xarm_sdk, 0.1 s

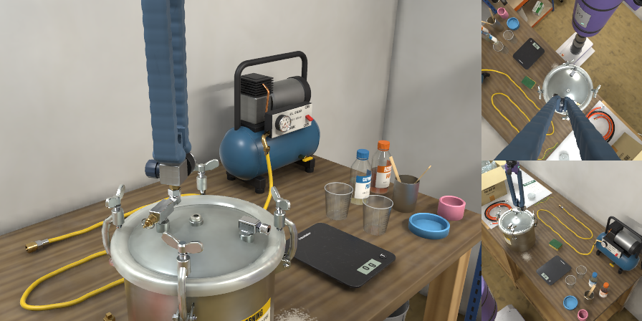R 619 288 375, 0 0 -100, -62 78 1, 10. Camera 25 690 642, 68 -62 -39, -68 -74 0
arm.set_servo_cartesian([619.3, 287.5, 374.6, 179.7, 0.0, -141.3])
arm.set_gripper_position(43)

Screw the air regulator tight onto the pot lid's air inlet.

arm.set_servo_cartesian([618.9, 287.6, 376.6, 179.7, 0.0, -141.3])
arm.set_gripper_position(223)
